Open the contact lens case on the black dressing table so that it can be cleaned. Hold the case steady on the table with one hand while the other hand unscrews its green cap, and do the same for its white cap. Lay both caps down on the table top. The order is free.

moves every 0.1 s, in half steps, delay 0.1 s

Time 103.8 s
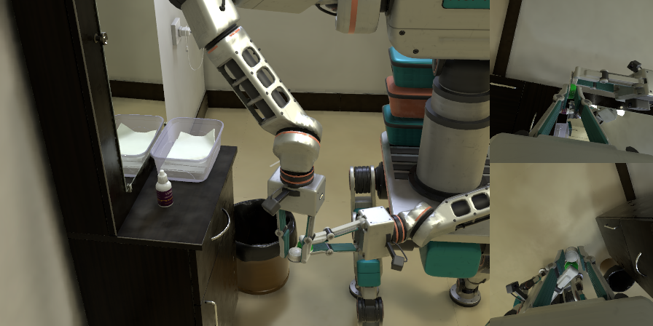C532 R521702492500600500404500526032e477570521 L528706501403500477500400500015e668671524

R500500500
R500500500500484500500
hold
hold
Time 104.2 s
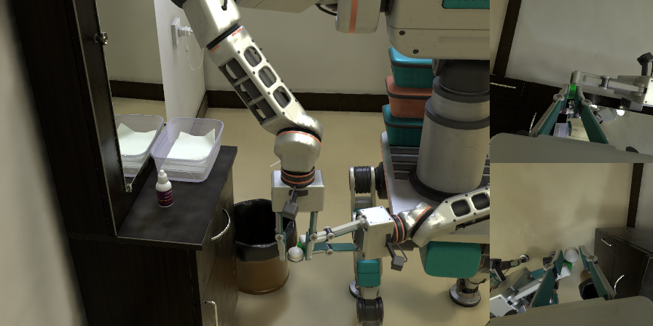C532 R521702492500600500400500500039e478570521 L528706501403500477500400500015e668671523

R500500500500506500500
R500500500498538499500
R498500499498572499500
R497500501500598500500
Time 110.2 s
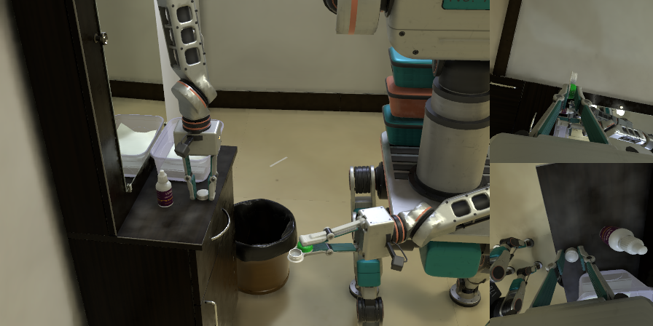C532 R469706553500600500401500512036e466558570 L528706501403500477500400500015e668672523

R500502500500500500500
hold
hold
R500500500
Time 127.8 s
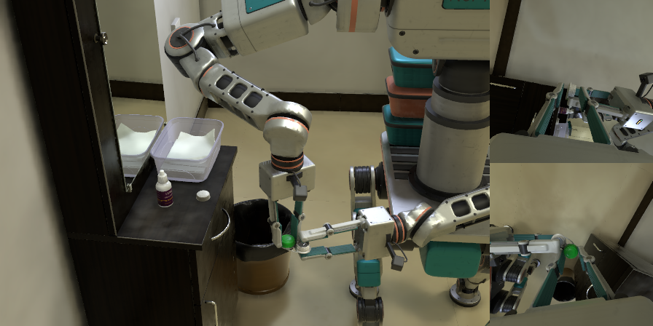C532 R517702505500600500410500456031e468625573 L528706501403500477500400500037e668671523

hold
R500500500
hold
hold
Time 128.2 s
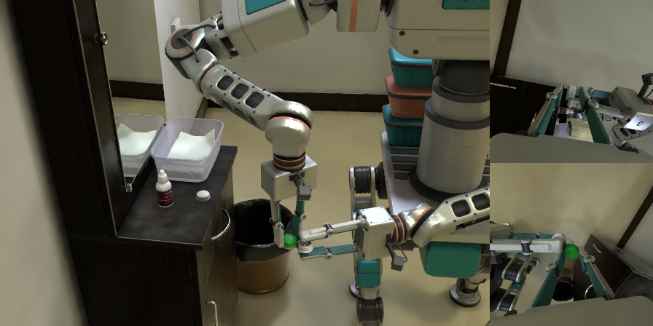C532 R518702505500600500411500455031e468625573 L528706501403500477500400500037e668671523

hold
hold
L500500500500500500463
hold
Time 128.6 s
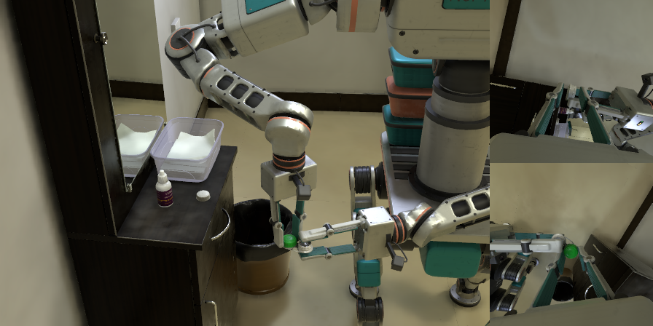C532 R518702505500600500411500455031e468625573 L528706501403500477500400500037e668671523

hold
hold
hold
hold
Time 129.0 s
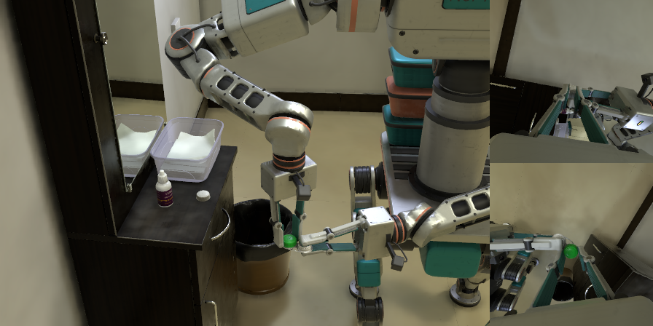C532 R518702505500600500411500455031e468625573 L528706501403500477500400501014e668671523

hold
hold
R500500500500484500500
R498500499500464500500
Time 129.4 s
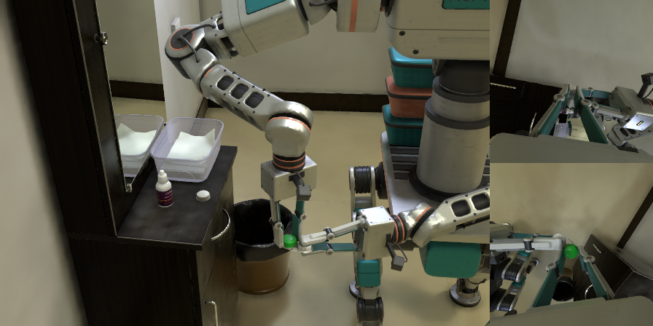C532 R518702505500600500411500454031e468625573 L528706501403500477500400501013e668671523

R498500499500426500500
R498500499500390500500
R499498497500368500500e501500498
R499498497500360500500
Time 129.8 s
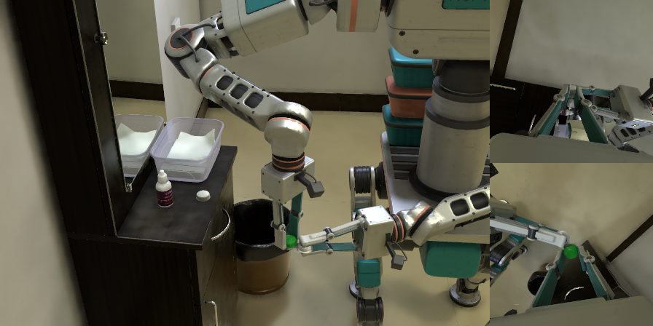C532 R517702505500600500445500417031e468625572 L528706501403500476500400500013e668672524

R500498496500358500500
R500500496500366500514
R499500497500404500508e503506499
R501500498500448500500
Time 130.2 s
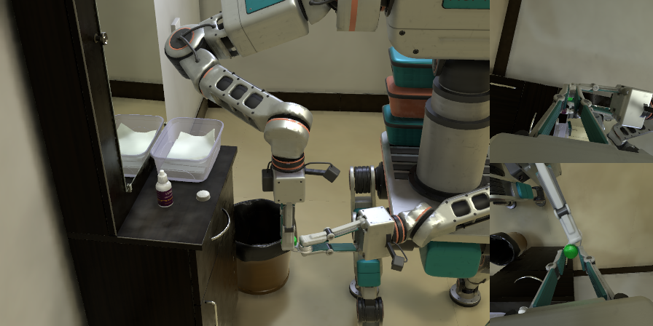C532 R517702504500600500516500401034e468625572 L528706501403500477500400500013e668671523

hold
R500500500
hold
hold
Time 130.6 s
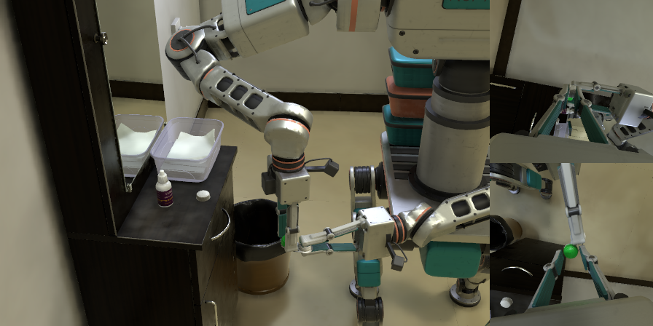C532 R517702504500600500524500403039e468626572 L528706501403500477500400500013e668671523

hold
hold
hold
R499500502500546500500
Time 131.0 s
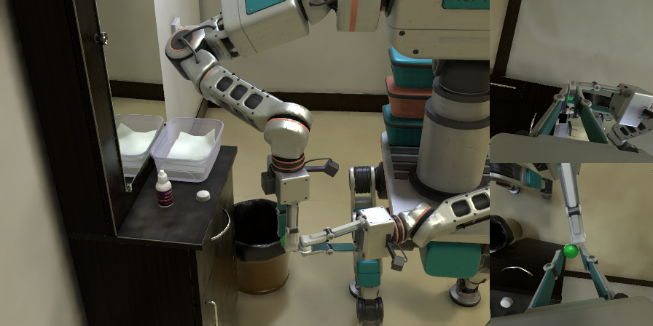C532 R517702504500600500524500403039e468626572 L528706501403500477500400500013e668671523

R501500503500592500500
R502500505500626500500
R502500505500640500500e501500503
R503500504500644500500
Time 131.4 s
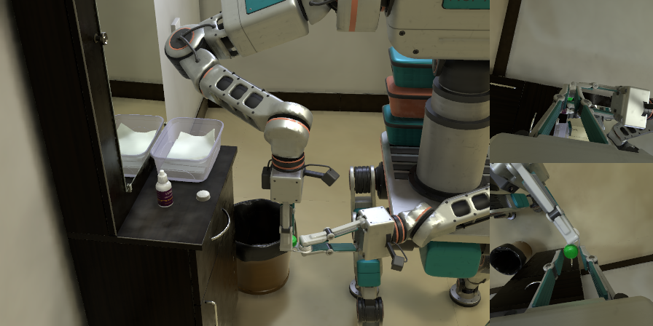C532 R517702505500600500465500406039e468625572 L528706501403500477500400500013e668671523

R503500504500638500500
R502500501500598500500
R500500500500554500500
R500500500
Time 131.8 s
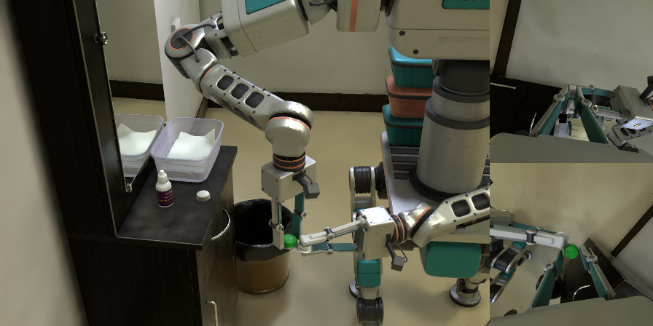C532 R518702505500600500417500444039e468625572 L528706501403500477500400500013e668671523

R500500500500506500489
hold
hold
hold
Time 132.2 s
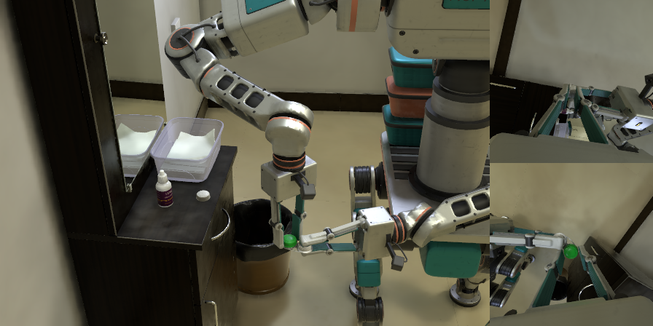C532 R518702505500600500416500446031e468625572 L528706501403500477500400500013e668671523

R500500500500492500500
R498500499500454500500
R498500499500410500500e502502501
R497500496500376500500
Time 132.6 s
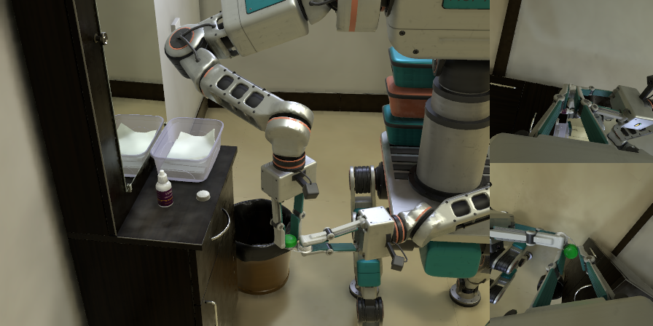C532 R517702505500600500429500430031e468625572 L528706501403500477500400500013e668671523

R497500496500362500500
R498500495500358500500
R500500496500364500514e502504496
R499500497500400500508
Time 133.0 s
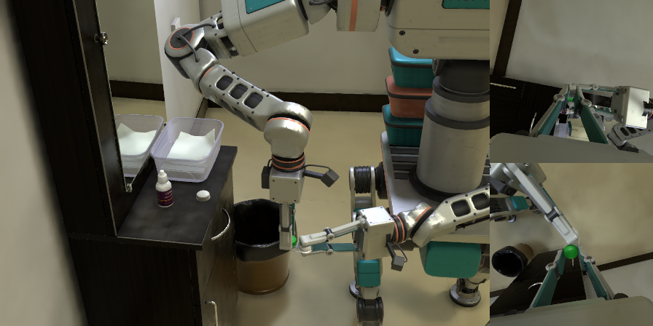C532 R517702504500600500500500400031e468625572 L528706501403500477500400500013e668671523

hold
hold
R500500500500500500500
R502500501500536500500
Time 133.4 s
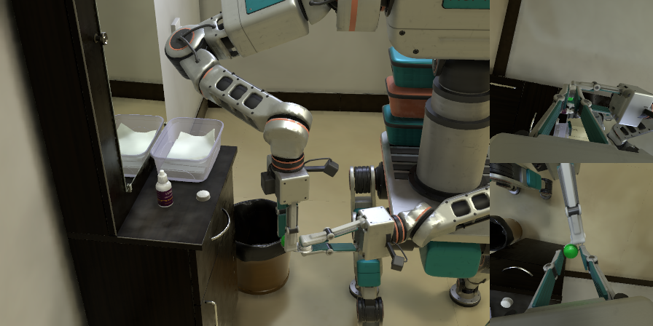C532 R517702504500600500523500403039e468625572 L528706501403500477500400500013e668671523

R501500503500572500500
R501498503500600500500e501500503
R500498504500612500500
R500500504500616500500
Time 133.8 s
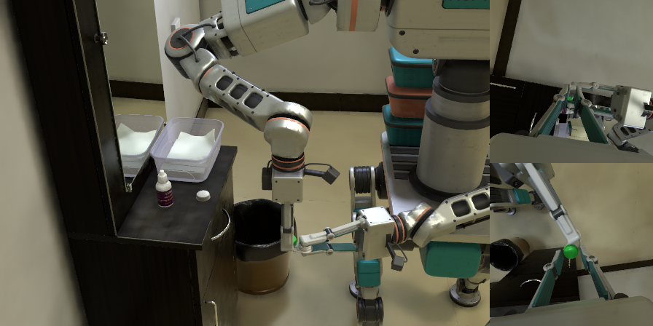C532 R517701504500600500476500403039e468625572 L528706501403500477500400500013e668671523

R503500504500616500500
R503500504500616500500
R504500502500610500500e502506501
R501500503500580500500
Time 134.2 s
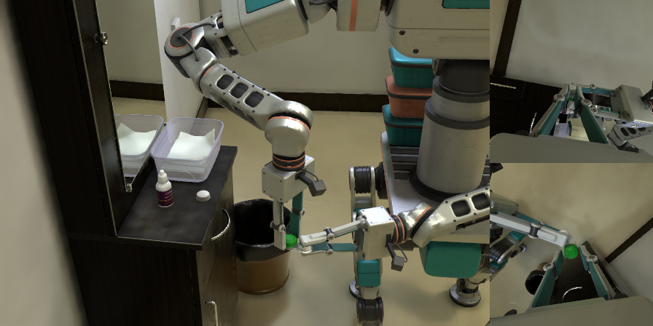C532 R518701505500600499421500438039e468625572 L528706501403500477500400500013e668671523

hold
R500500500500518500500
R500500500500506500489
hold
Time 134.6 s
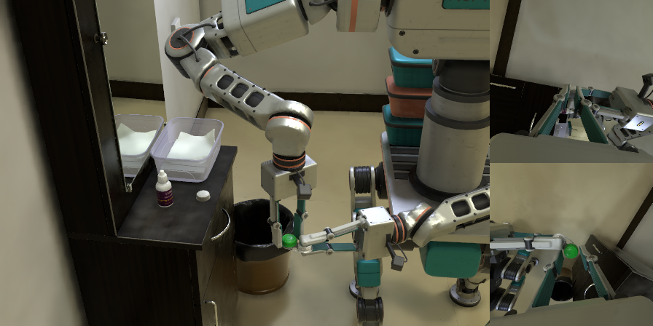C532 R518702505500600500411500455039e468625573 L528706501403500477500400500013e668671523

hold
hold
R501500498500494500500
R499500497500462500500
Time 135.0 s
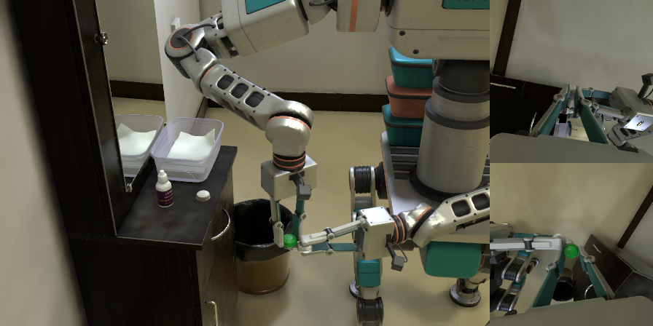C532 R518702505500600500411500454031e468625573 L528706501403500477500400501013e668671523

R499500497500426500500
R496500498500400500500
R497500496500388500500e501502498
R497500496500384500500
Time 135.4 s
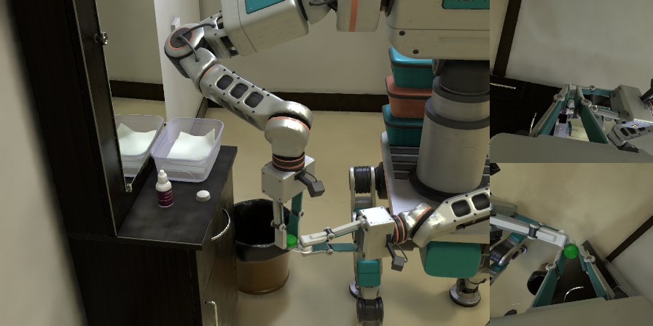C532 R517702505500600500442500418031e468625572 L528706501403500477500400500013e668671523

R499500497500384500500
R500500496500384500500
R500500496500390500514
R501500498500420500508e504506500
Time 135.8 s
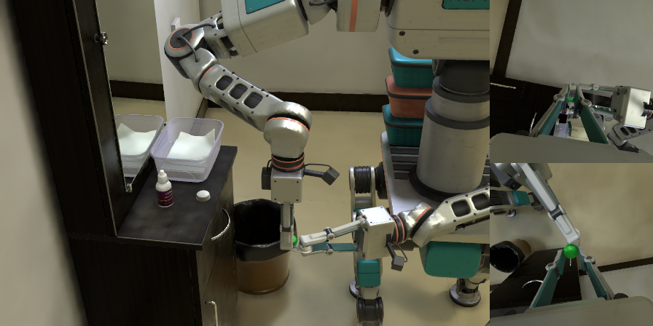C532 R517702504500600500505500400031e468625572 L528706501403500477500400500013e668671524

R501500498500456500500
hold
R500500500500500500500
R499500502500536500500
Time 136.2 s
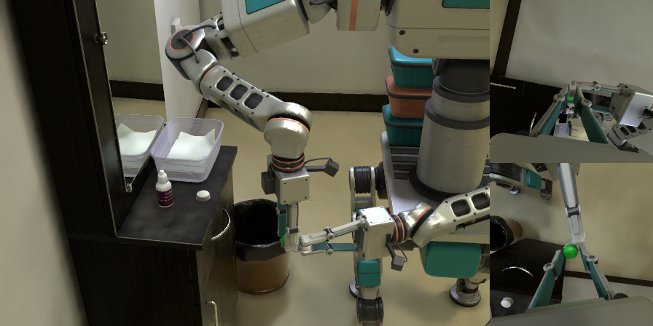C532 R517702504500600500523500403040e468626572 L528706501403500477500400500013e668671523

R498500504500572500500
R500500504500600500500
R502500505500612500500
R503500504500616500500e501504503
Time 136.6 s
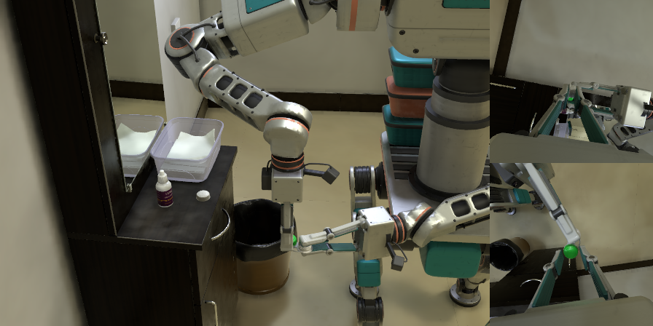C532 R517702504500600500476500403040e468625572 L528706501403500477500400500013e668671523

R503500504500616500500
R501500503500616500500
R502500501500612500500
R502500501500580500500
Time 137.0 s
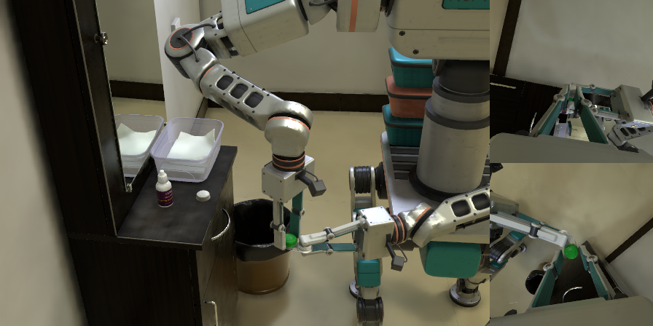C532 R517702505500600500421500438040e468625572 L528706501403500477500400500013e668671523

R502500501500544500500
R500500500
R500500500500504500489
hold
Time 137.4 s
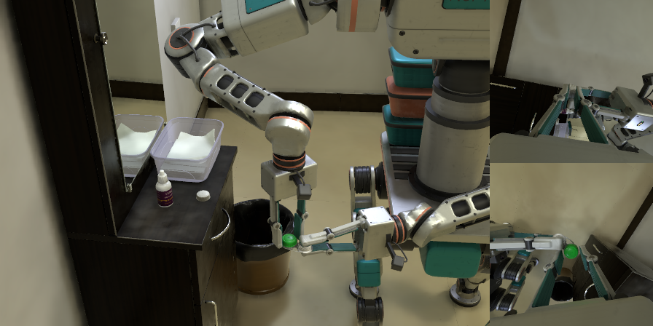C532 R518702505500600500411500455039e468625572 L528706501403500477500400500013e668671523

hold
hold
R500500500500494500500
R498500499500464500496
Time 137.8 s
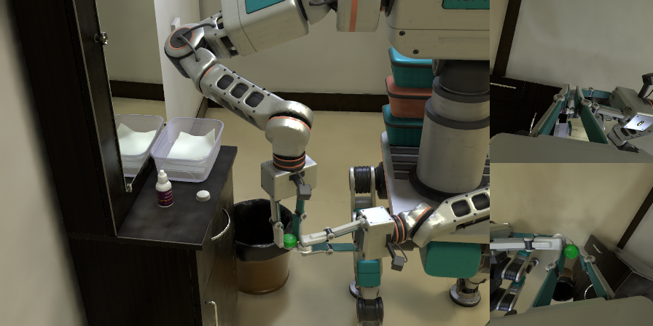C532 R518702505500600500411500454032e468625572 L528706501403500477500400500013e668671523

R498500499500428500500e502502501
R496500498500400500500
R497500496500388500500
R497500496500384500500
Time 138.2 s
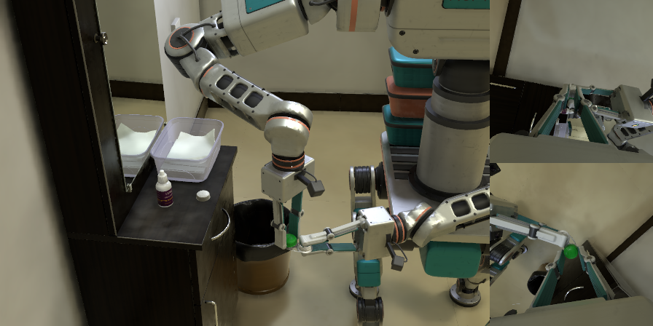C532 R517702505501600500442500418032e468625572 L528706501403500477500400500013e668671523

R497500496499384502500e504506497
R499500497499384502500
R499500497500390500504
R501498498500420500500
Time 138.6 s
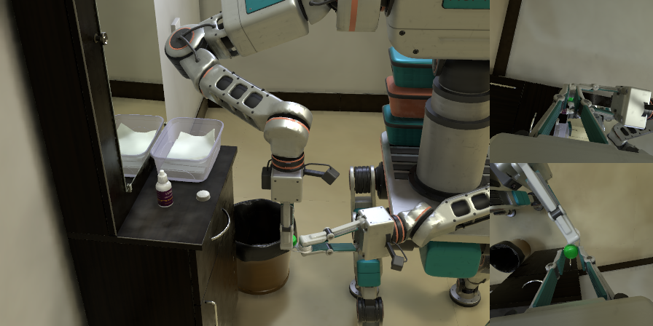C532 R517701504500600500505500400032e468625572 L528706501403500477500400500013e668671523

R501496498500456500500
R501492498
R500490500
R500492500500498500500
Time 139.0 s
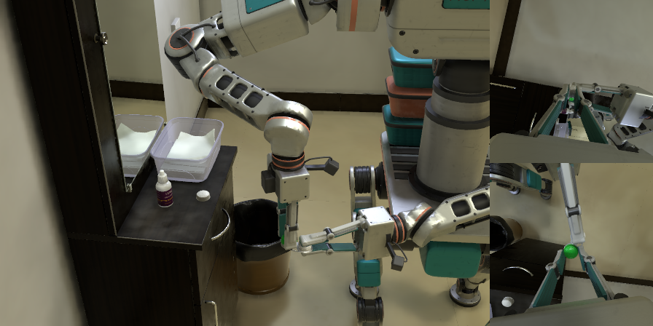C532 R517700504500600500524500403032e468625572 L528706501403500477500400500013e668671523

hold
hold
hold
hold
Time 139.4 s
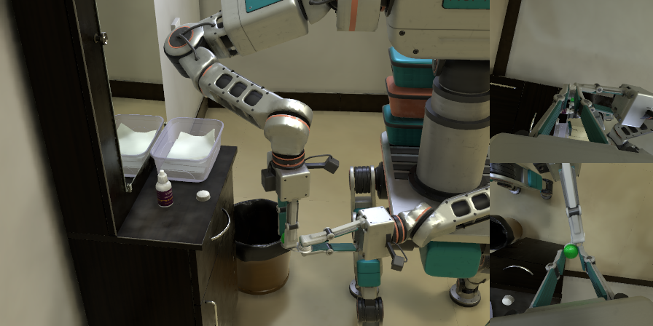C532 R517700504500600500524500403032e467624571 L528706501403500477500400500013e668671523

hold
R500498500
R497486501
R492476507500504500500
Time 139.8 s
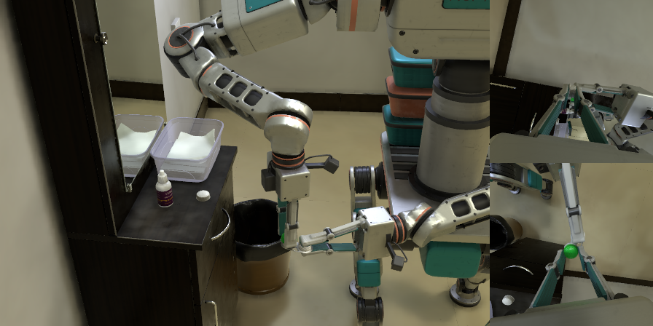C532 R517699504500600500524500403032e467624571 L528706501403500477500400500013e668671523

R465478529500530500500
R436488555500558500500
R419496566500578500500
R417500565500588500500
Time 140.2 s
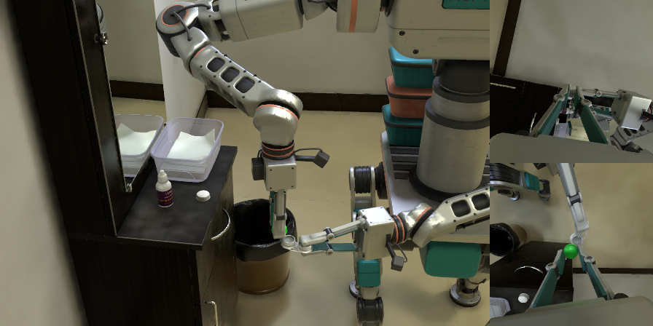C532 R509697511500600500498500400032e462604576 L528706501403500477500400501013e668671523

R417502565500594500500e495284470
R409504572501606498500e512310472
R400502579499614497500e523340485
R394502583498620499500e526376502
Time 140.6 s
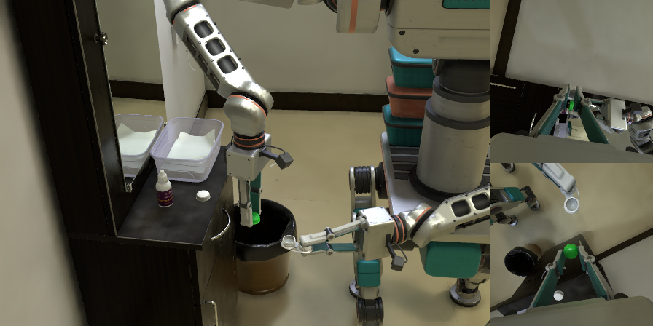C532 R494698523500600500443500418032e462572572 L528706501403500477500400500013e668671523

R393502584500622500500
R393504584500622500500
R400508581502614501500
R411514571502594501500
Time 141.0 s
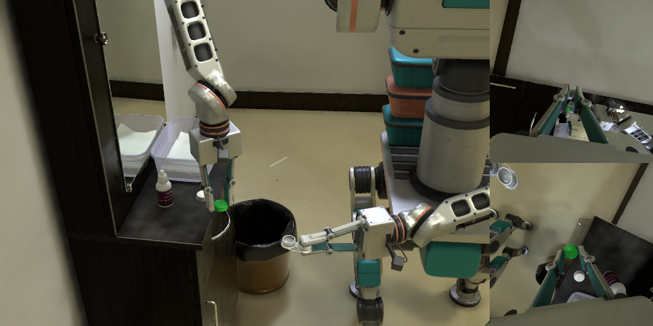C532 R476699537500600500404500473032e466558574 L528706501403500477500400500013e668671523

R431526554501566503500
R458540532501538503500
R481544515
R493536505
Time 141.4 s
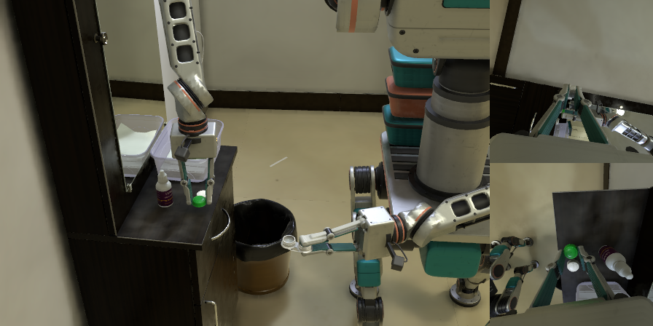C532 R468704544500600500400500503032e465560575 L528706501403500477500400500013e668671523

R497522501500500500514
R500510500498500499512
hold
R500500500
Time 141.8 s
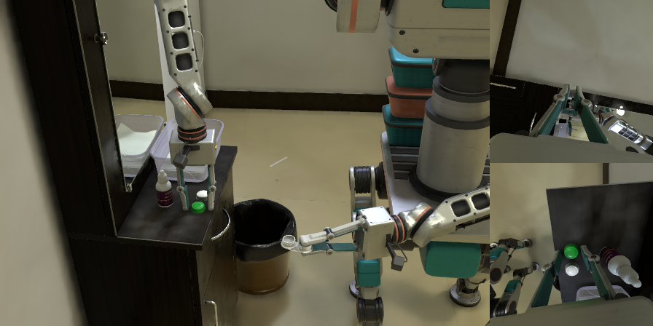C532 R467707544500600500400500504044e464563575 L528706501403500477500400500013e668671523

hold
hold
hold
hold
